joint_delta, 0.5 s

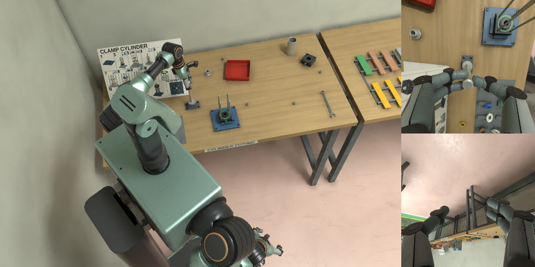R joints -46 -1 122 9 -46 -108, 284 -207 946, 51 12 -85, -23 97 0, 70, tips 0 -44 145, 12 43 147, -12 43 147. L joints 19 44 63 50 -81 40, 508 557 1022, 17 -10 -98, -51 -86 0, 6, tips 0 14 129, 12 -8 130, -12 -12 131. Torso joints 943. Base. Camera -69 -425 2317, 28 47 -84, 77 -63 -9

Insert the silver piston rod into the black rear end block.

R500501500500501500499t500501500i500500500m500500500 L493527540529474523494t500488493i500507496m500514492 B500500500
